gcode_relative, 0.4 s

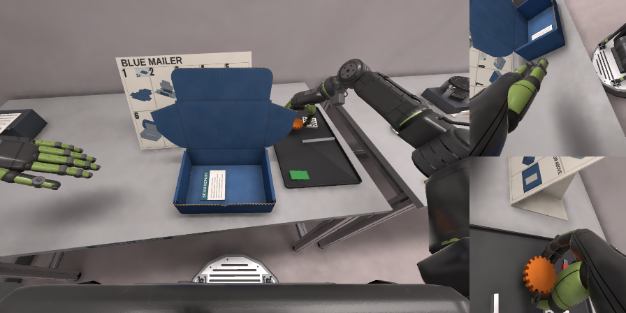R 606 -233 880, 0 0 -100, 43 90 0, 51, tips 15 11 124, 24 78 125, 7 76 125, -10 43 56, -22 42 51. L 272 416 984, -5 13 -99, -34 93 14, 29, tips 55 -104 74, 27 -143 97, 4 -153 102, -17 -145 98, -40 -122 85. Base. Head 0 52. Camera 97 1 1312, 61 0 -79, 0 -100 0

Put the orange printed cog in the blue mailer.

T1 G91 G1 X-70.5 Y-11.6 Z22.4 A-0.3 B0.1 C2.0 S36.5
T2 G91 G1 X-0.2 Y-0.5 Z0.3
